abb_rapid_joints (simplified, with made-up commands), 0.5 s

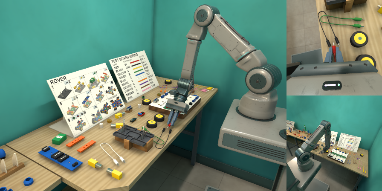R joints 18 47 7 130 78 31 9, 435 56 32, 8 58 -81, 99 -15 -1, 10. Torso joints 537. Base. Camera 75 1042 609, 44 -82 -38, -88 -48 2
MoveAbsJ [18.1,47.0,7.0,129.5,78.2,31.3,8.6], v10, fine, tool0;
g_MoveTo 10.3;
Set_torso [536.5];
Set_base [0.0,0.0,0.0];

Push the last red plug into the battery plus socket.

MoveAbsJ [-2.0,31.1,-7.9,130.3,51.2,29.5,42.1], v200, fine, tool0;
g_MoveTo 0.4;
